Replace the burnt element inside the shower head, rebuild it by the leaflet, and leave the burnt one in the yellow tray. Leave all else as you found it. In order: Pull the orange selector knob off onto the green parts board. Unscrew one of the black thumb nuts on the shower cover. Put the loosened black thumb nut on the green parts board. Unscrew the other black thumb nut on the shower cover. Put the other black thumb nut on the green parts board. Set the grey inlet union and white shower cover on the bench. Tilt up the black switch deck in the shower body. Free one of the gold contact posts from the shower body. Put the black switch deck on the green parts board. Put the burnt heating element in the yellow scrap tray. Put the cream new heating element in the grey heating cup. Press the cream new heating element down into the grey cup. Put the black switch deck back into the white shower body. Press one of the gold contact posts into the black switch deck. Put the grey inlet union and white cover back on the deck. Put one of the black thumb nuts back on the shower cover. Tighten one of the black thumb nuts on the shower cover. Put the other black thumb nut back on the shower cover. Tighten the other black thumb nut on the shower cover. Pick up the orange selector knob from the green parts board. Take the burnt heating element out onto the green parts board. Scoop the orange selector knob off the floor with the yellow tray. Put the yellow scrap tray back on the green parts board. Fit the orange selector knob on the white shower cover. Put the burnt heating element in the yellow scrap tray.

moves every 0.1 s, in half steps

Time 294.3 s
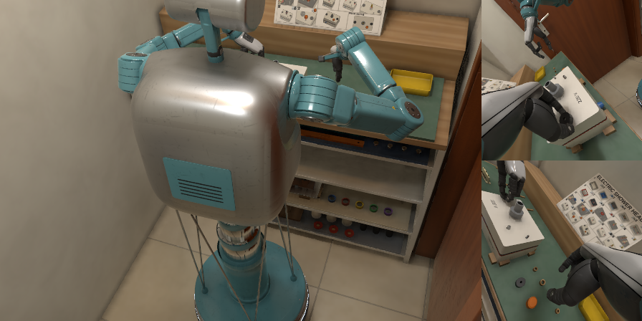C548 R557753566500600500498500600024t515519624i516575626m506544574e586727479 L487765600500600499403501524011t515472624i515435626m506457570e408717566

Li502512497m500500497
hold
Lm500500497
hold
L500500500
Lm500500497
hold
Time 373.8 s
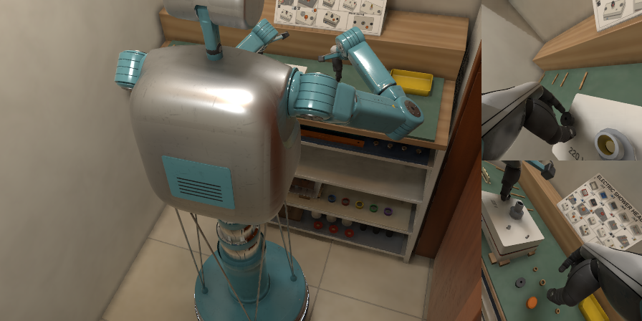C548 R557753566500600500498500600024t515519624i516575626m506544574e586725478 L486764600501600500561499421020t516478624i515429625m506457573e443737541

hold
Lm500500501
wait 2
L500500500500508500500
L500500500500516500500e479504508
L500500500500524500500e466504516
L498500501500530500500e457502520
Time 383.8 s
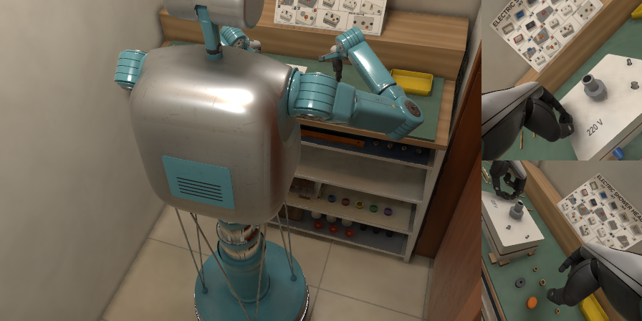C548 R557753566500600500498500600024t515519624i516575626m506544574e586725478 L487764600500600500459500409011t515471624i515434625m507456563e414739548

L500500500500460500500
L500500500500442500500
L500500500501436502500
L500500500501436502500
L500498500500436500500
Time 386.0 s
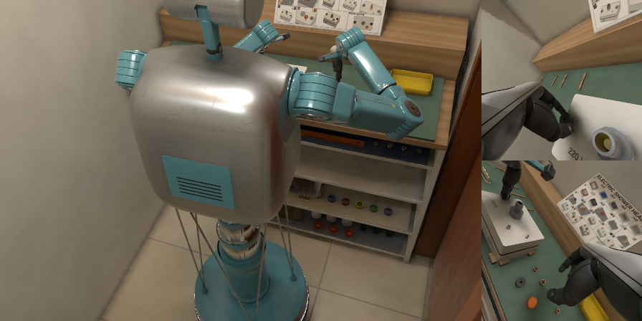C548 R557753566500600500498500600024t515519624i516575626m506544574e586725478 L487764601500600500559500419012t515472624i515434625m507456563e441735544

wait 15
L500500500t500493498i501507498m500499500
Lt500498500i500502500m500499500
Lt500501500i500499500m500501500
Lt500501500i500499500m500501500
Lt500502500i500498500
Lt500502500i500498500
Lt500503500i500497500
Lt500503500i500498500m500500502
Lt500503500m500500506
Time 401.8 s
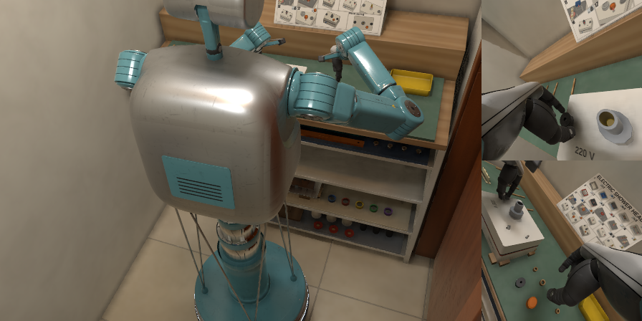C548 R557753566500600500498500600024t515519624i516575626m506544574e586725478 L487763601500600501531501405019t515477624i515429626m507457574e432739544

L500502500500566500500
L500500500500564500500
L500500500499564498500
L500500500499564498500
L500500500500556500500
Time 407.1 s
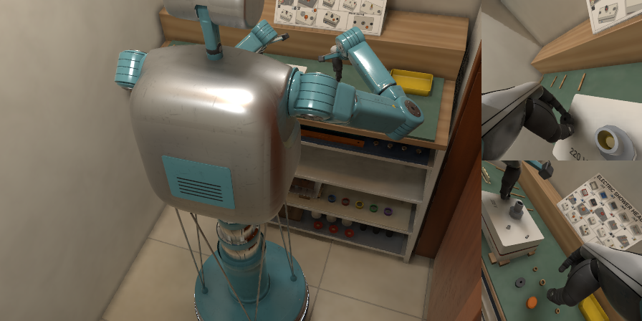C548 R557753566500600500498500600024t515519624i516575626m506544574e586725478 L486764601500600501558500418012t515473624i516435625m507456563e441737542

hold
hold
hold
hold
hold
L499498498e494498507
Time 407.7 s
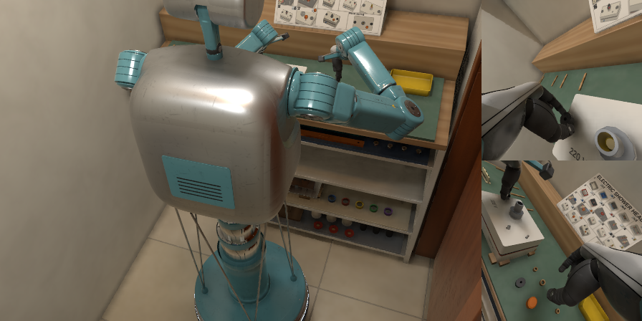C548 R557753566500600500498500600024t515519624i516575626m506544574e586725478 L486764601500600501558500419012t515473624i516435625m507456563e442737542

hold
L500496500
Le495494509
L500496500
L500500500e503502496
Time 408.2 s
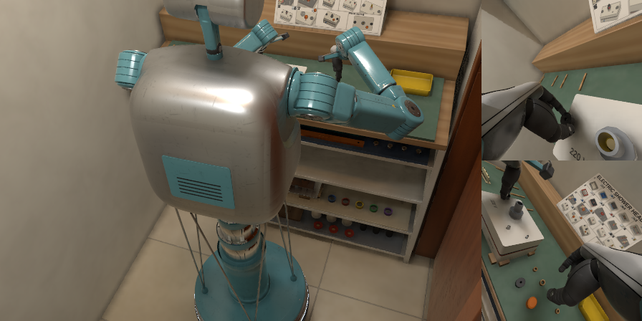C548 R557753566500600500498500600024t515519624i516575626m506544574e586725478 L486763601500600501558500419012t515473624i516435625m507456563e440736544

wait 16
L500500500t500496499i500505499
Lt500499500i500501500
Lt500501500i500499500
Lt500502500i500498500
Lt500502500i500498500
Lt500503500i500497500
Lm500500501
Li500497500m500501505
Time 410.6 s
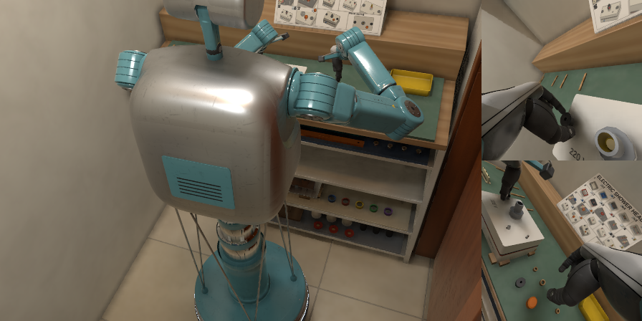C548 R557753566500600500498500600024t515519624i516575626m506544574e586725478 L486763601500600501558500419019t515477624i515431625m507456564e441736543

Lm500502507
Lm500501507
Lm499500506
Lm499499504
Lm500500502
Lm500500502
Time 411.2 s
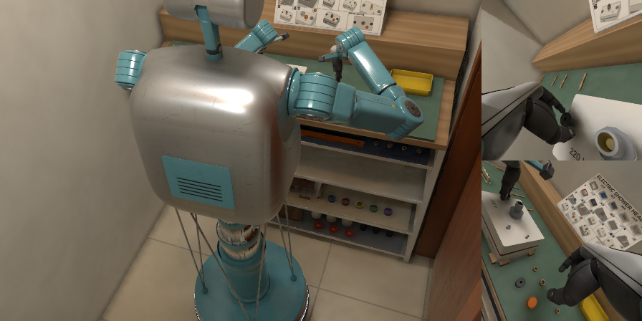C548 R557753566500600500498500600024t515519624i516575626m506544574e586725478 L486763601500600501558500419019t515477624i516429625m506457574e441736543

Lm500500501
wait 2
L500500500500514500500
L500500500500538500500
L500500500500558500500
L499500498500564500500
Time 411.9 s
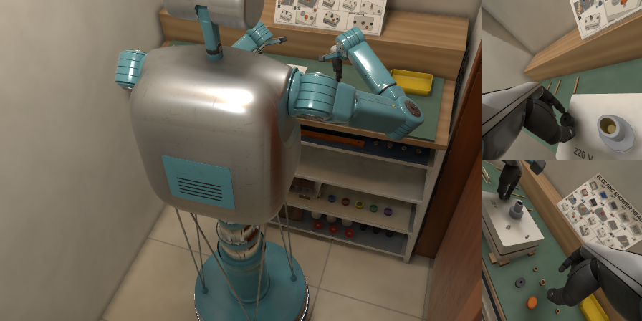C548 R557753566500600500498500600024t515519624i516575626m506544574e586725478 L486763601500600501538501408019t515477624i516429625m506457574e435739543

L501500497500564500500
L502500499499564498500
L500500500499566498500
L498500501500564500500
L498500501500564500500
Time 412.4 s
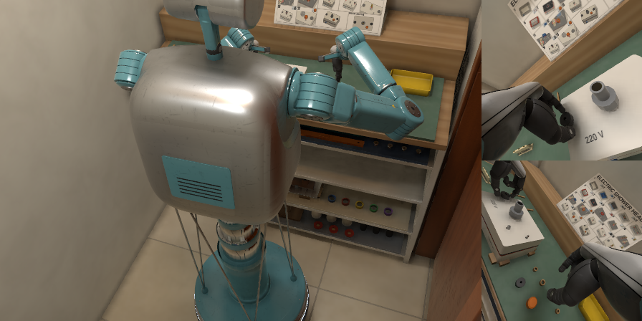C548 R557753566500600500498500600024t515519624i516575626m506544574e586725478 L487763600500600501481501402019t515477624i516429625m506457574e420741545

L500500500499564498500
L500500500499562498500
L500500500500560500500
L500500500500560500500
L500500500499558498500
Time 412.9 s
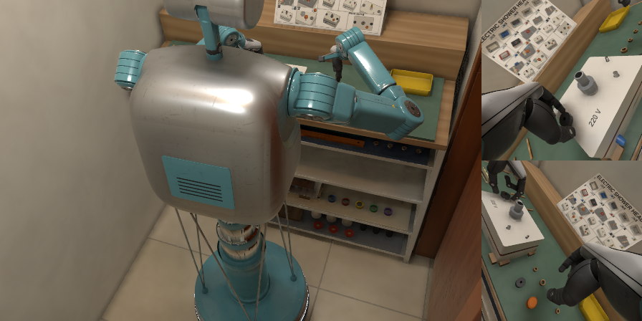C548 R557753566500600500498500600024t515519624i516575626m506544574e586725478 L487764600500600501432500427019t515477624i516429625m506457574e410738549

L499500503499558498500
L499500503498558501500
L501498502500558500500
L500500500500560500500
L500500500500560500500
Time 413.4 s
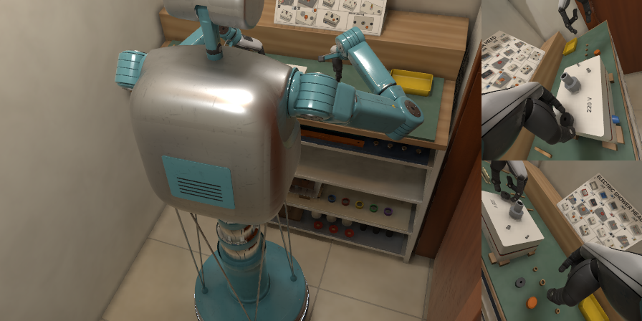C548 R557753566500600500498500600024t515519624i516575626m506544574e586725478 L487764600500600500404500471019t515477624i516429625m506457574e407732555

L500500500500542500500
L502500499499520498500
hold
hold
hold
L500500500
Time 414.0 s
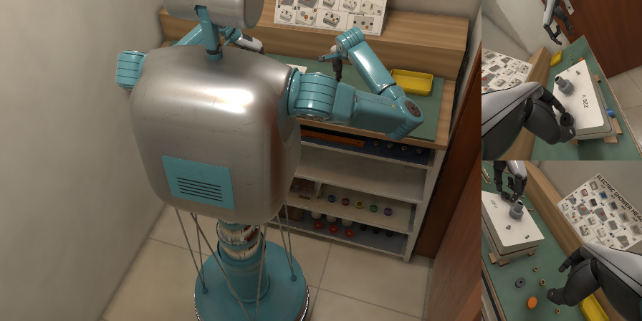C548 R557753566500600500498500600024t515519624i516575626m506544574e586725478 L487763600501600500400501490019t515477624i516429625m506457574e408730557

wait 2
Lt500495500i499504500
Li499505500
Li500505500
Li500506500
Lt500501500i500506500
Lt500498499i500503499
Lt501493499i501506498m500500499
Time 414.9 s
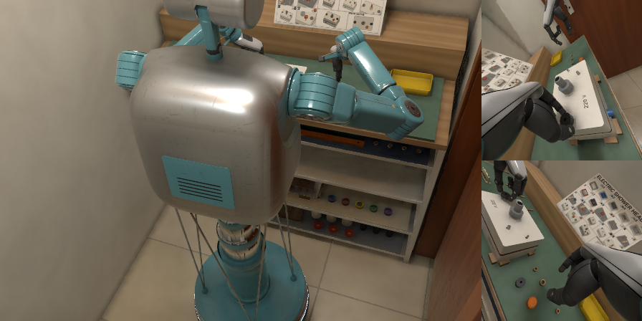C548 R557753566500600500498500600024t515519624i516575626m506544574e586725478 L487763600501600500400501490013t515474624i515435626m506457574e408730557

Lt501489498i502509497m500500497
Lt501489497i502510497
Lt501489497i501511497m500500497
Li501511497m500500497
Lm500500497
Lm500500497
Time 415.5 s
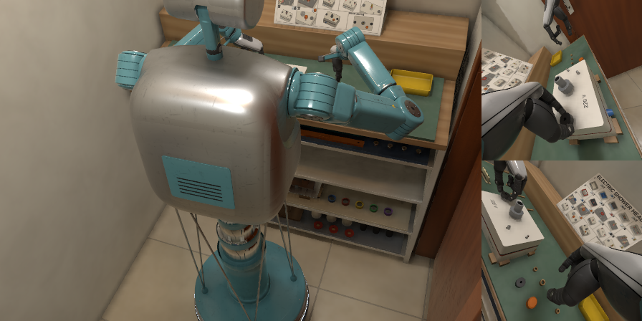C548 R557753566500600500498500600024t515519624i516575626m506544574e586725478 L487764600501600500400501490011t515473624i515435625m506457568e408730557

hold
Lm500500497
hold
hold
Lm500499498
hold
hold
Lm500499498
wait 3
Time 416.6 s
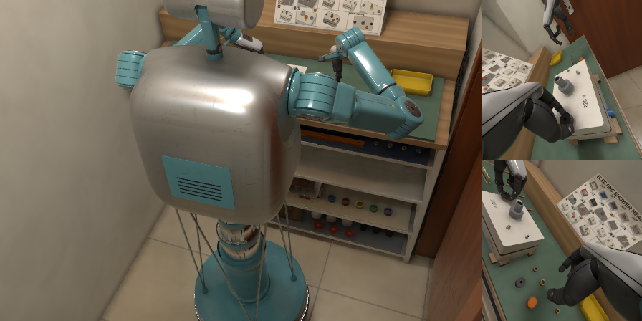C548 R557753566500600500498500600024t515519624i516575626m506544574e586725478 L487764600501600500400501490012t515473624i515435625m506455562e408730557

hold
hold
L500500500501490502500
L500500500501464502500
L499500498500444500500
L499500498499436498500
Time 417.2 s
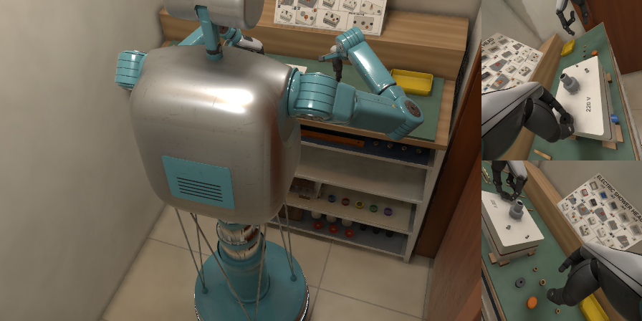C548 R557753566500600500498500600024t515519624i516575626m506544574e586725478 L487763600501600500407501464012t515472624i515435625m506455562e406732555

L500500500500436500500
L500500500500436500500
L500500500500438500500
L500500500500438500500
L500500500500436500500
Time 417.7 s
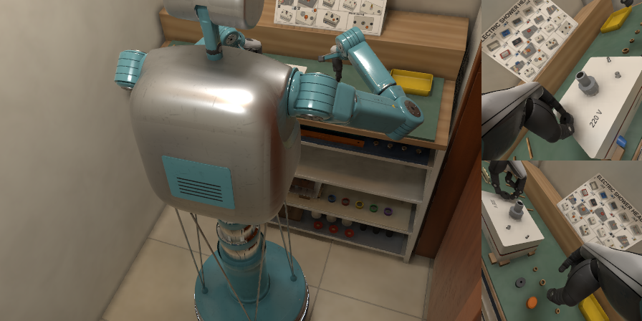C548 R557753566500600500498500600024t515519624i516575626m506544574e586725478 L487763600501600500441501419012t515472624i515435625m506455562e410738549

L499500498500432500500
L499500498500432500500
L500500500501430502500
L500500500501426502500
L500500500500422500500
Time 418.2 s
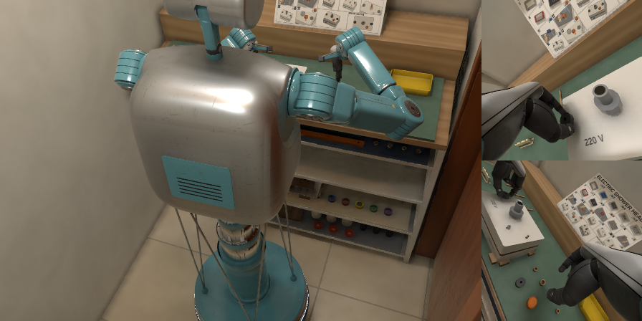C548 R557753566500600500498500600024t515519624i516575626m506544574e586725478 L487763600501600501501501400012t515472624i515435625m506455562e423741545

L500500500500422500500
L500500500499422503500
L500500500499422503500
L499500498501442502500
hold
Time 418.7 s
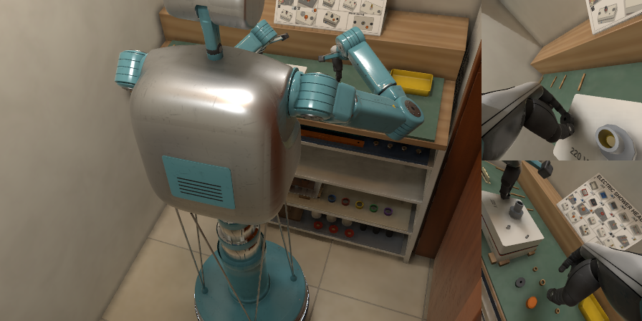C548 R557753566500600500499500600024t515519624i516575626m506544574e586725478 L486763600500600501558501418012t516472624i515435625m506455562e441737542

L499500498500494500500
hold
hold
L500500500500500500500
L500498500
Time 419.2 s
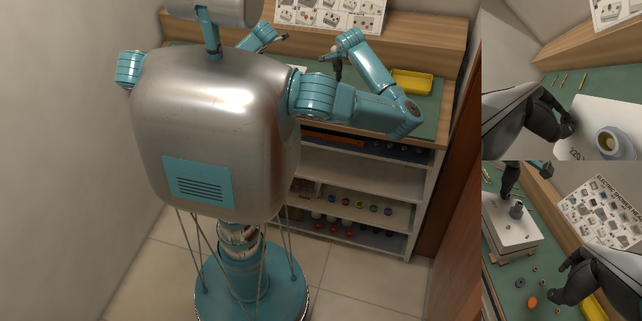C548 R557753566500600500498500600024t515519624i516575626m506544574e586725478 L486763600500600501559500419012t516472624i515435625m506455562e442737542

Lt499490498
L500498500e495496509
L500498500
L500496500
Le495496509
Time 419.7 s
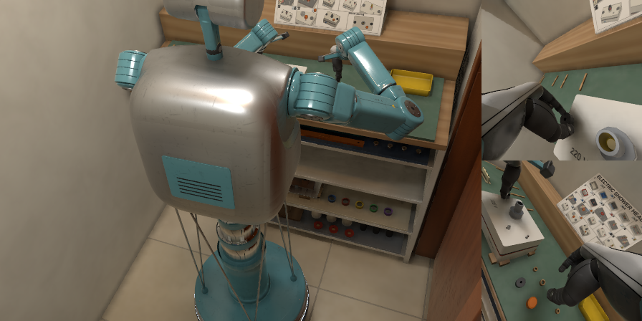C548 R557753566500600500498500600024t515519624i516575626m506544574e586725478 L486763600500600501559500419012t515472624i515435625m506455562e441736543

hold
L500498500
Le494494507
L500496500
hold
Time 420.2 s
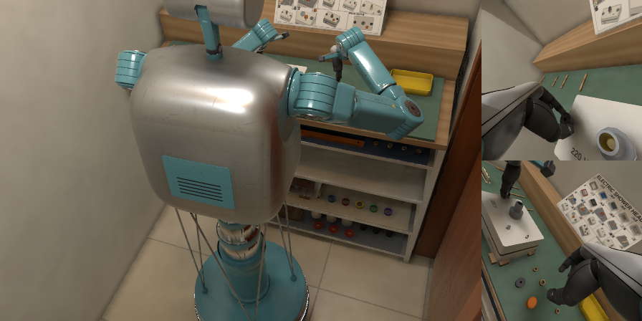C548 R557753566500600500498500600024t515519624i516575626m506544574e586725478 L486762600500600501559500419012t515472624i515435625m506455562e440735545

Le494496507
hold
hold
hold
hold
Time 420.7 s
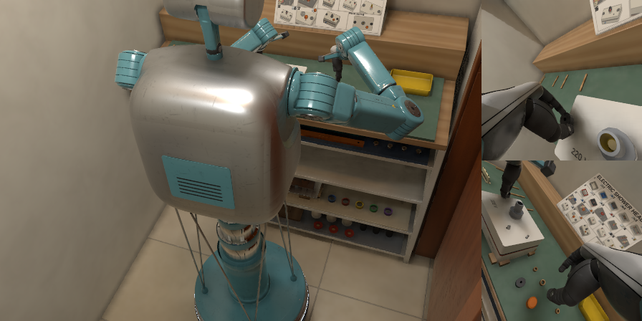C548 R557753566500600500498500600024t515519624i516575626m506544574e586725478 L486762600500600501559500419012t515472624i515435625m506455562e439734546

hold
hold
L500498500t502477492i504523491m500500502
L500496500t504462483i507537482e497496508
L500492500t506455477i509543475
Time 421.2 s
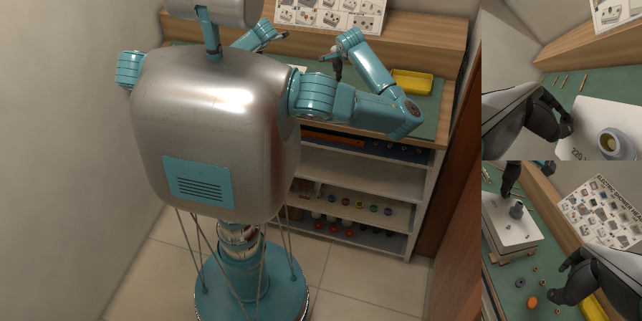C548 R557753566500600500498500600024t515519624i516575626m506544574e586725478 L486762600500600501559500419011t514471624i515436625m506455564e439734546

L500490500t506456477m500500499e508502494
L500488500t507456476i509543474m500500499e515506484
L500490500e516508483
L498490501
L500490500e512504488
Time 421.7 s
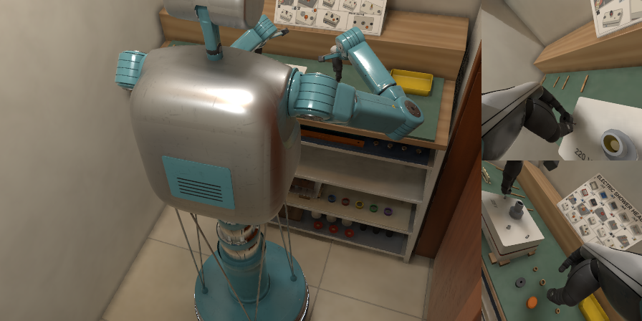C548 R557753566500600500498500600024t515519624i516575626m506544574e586726478 L486759600501600501559500419010t514470624i515435625m506455563e441735544

L500490500
L502494499e511502490
L500496500
hold
hold
hold
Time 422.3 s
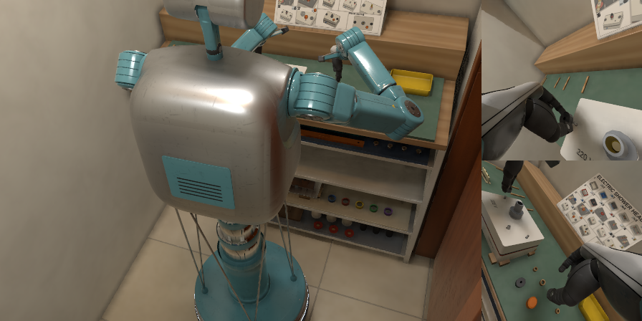C548 R557753566500600500498500600024t515519624i516575626m506544574e586725478 L486757600500600501559500419009t514469623i515435625m506455563e443736543

L494498501500508500500
L487498501500516500500e471508509
L483496501500524500500e457508516
L480496500500530500500
L478496499498534501500
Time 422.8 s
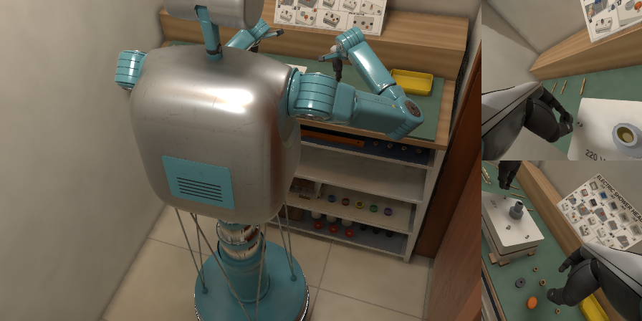C548 R557753566500600500498500600024t515519624i516575626m506544574e586725478 L483757601500600501545501411009t514469623i515435625m506455563e436738545

L476496500498534501500
L475494503498534501500
L473496504500534500500
L467508500500534500500
L462518494500534500500
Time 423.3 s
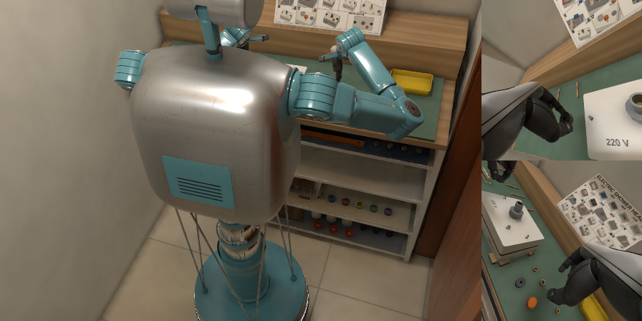C548 R557753566500600500498500600024t515519624i516575626m506544574e586725478 L476756601500600500516500401009t514469623i515435625m506455563e422741545

L459522488500534500500e424514489
L461524487500534500500t507458478
L460526490500536500500
L461526492497536499500
L462524494497534499500
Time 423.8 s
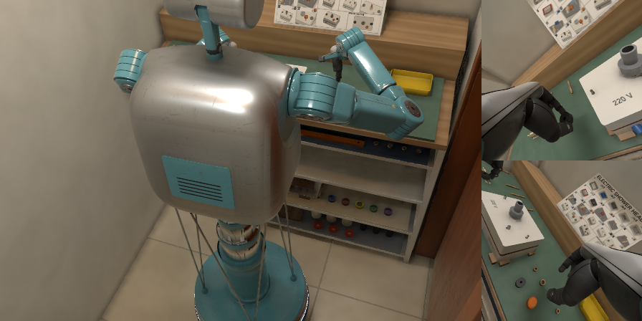C548 R557753566500600500498500600024t515519624i516575626m506544574e586725478 L466763598500600500484500401010t514470624i515435625m506455563e403744541

L463526493500532500500
L472546491500530500500
L479568492500526500500
L486582493500522500500
L489584496500518500500
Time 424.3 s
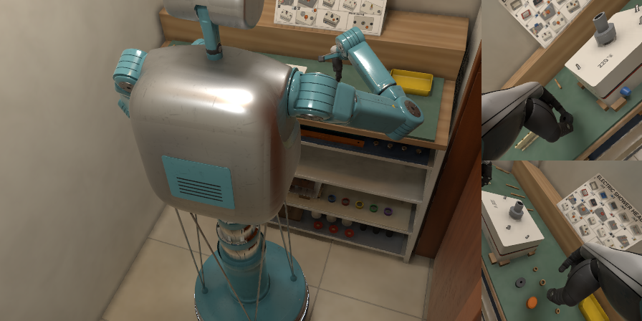C548 R557753566500600500498500600024t515519624i516575626m506544574e586725478 L459776596500600500459500409010t515470624i515435625m506455563e390745535

L494572496499516498500
L496556497499512498500
L497530499
L500510500502502499500
hold
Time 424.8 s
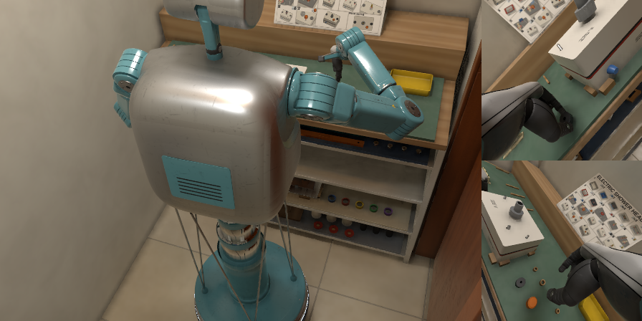C548 R557753566500600500498500600024t515519624i516575626m506544574e586725478 L458788596500600500452500412009t515470624i515435625m506455563e387745532

hold
L500500500
hold
L500502500
hold
L500504500
L500506500
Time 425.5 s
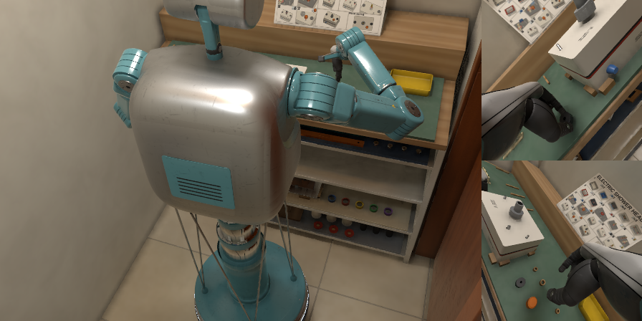C548 R557753566500600500498500600024t515519624i516575626m506544574e586725478 L459789596500600500452501413009t515470624i515435625m506455563e387746531

L500506500
L500506500
L500506500
L500506500
L500506500
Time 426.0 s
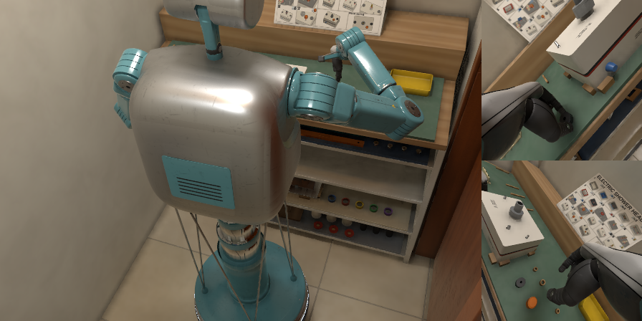C548 R557753566500600500498500600024t515519624i516575626m506544574e586725478 L459790596500600500452500412010t515470624i515435625m506455563e388746531

L500506500
L500500500
hold
hold
hold
hold
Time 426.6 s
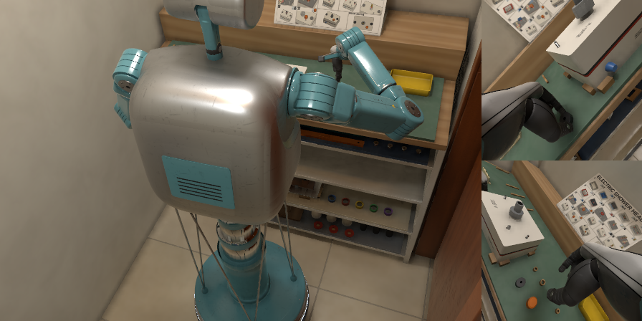C548 R557753566500600500498500600024t515519624i516575626m506544574e586725478 L459790596500600500452501412010t515470624i515435625m506455563e388746531

hold
Lt506465484i507537481
Lt502486496i502516495
Lt499500500i500499500
Lt499501500
Lt499501499i500498500
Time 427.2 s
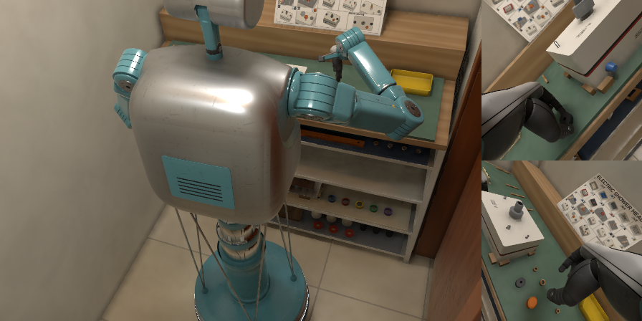C548 R557753566500600500498500600024t515519624i516575626m506544574e586725478 L459790596500600500452501413013t515472624i515433625m506455563e388746531

Lt500501499i500498500
Lt500505500i500495500m500500501
Lt500510500i500490500m500501505
Lt500508501i500493500m500502507
Li500498500m500502508
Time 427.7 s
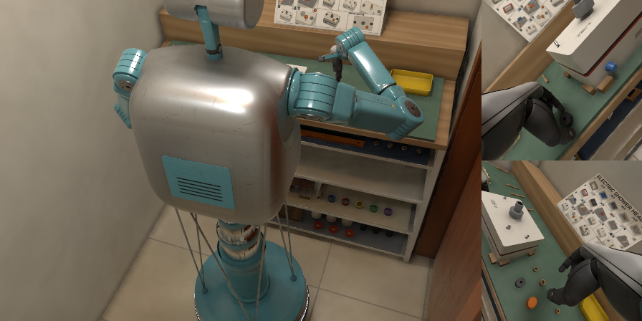C548 R557753566500600500498500600024t515519624i516575626m506544574e586725478 L459790596500600500452500412025t514481624i515424625m506457568e388746531

Lm500500506
Lt501500500m500499504
Lt501499500
hold
Lm500500501
hold
Rt500499500i499501500
Rt500493501i500508501m500501507
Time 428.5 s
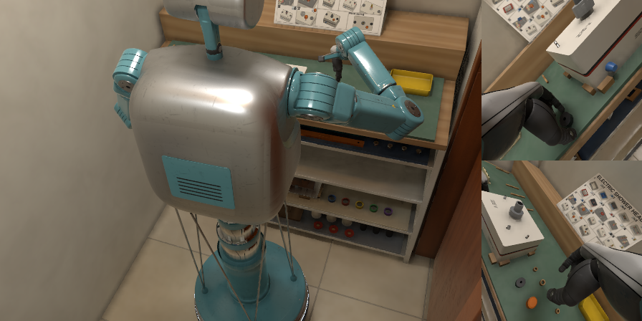C548 R557753566500600500498500600025t515519624i515575626m506544574e586725478 L459790596500600500452500412025t515481624i515426625m506456574e388746531

Rt500482501i501517501m499511531
Rt500474500i503523500m498540548
Rt500475498i505522498m498553543
Ri504515498m499551522
Ri503508498m500531504
